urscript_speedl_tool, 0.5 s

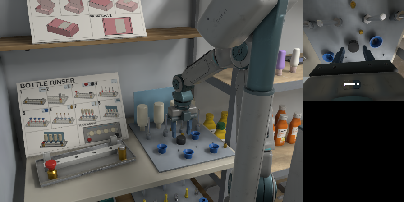R 124 580 1057, 0 100 0, 94 0 35, 56. Base. Camera 633, 0 38 93, 100 0 0

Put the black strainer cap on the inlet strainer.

speedl(in_tool([0.000, -0.001, 0.048, 0.00, 0.00, 0.00]), a=5)
rq_move(125)
set_base([0.000, 0.000, 0.000])
